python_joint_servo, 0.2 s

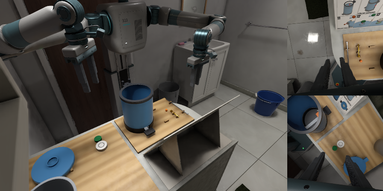R joints 80 81 -61 126 -79 106 10, 416 -452 357, 0 2 -100, 58 -81 -1, 60. L joints 83 27 -88 105 -96 90 -107, 566 78 203, -1 0 -100, -9 -100 0, 28. Torso joints 801. Base. Camera 968 -635 655, -64 53 -56, 66 75 -5
right.servo_j([1.398, 1.422, -1.060, 2.191, -1.380, 1.849, 0.172])
right.gripper.move(0.060)
left.servo_j([1.445, 0.464, -1.542, 1.828, -1.677, 1.577, -1.868])
left.gripper.move(0.028)
torso.move(0.801)
base.move(0.000, 0.000, 0.000)

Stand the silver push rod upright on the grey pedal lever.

right.servo_j([1.398, 1.548, -1.033, 2.115, -1.368, 1.881, -0.019])
right.gripper.move(0.061)
left.servo_j([1.346, 0.317, -1.603, 1.645, -1.794, 1.488, -1.924])
